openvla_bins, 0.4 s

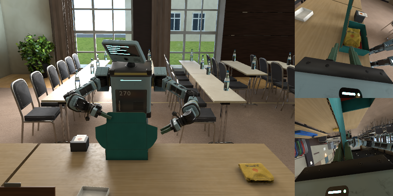R -253 129 1709, 90 42 10, -1 -22 97, 7. L 104 228 1743, -87 47 14, 0 -30 95, 33. Base. Camera 941, 1 -96 -29

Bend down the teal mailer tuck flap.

127 127 135 86 128 128 20 128 128 128 128 128 128 76 128 128 128
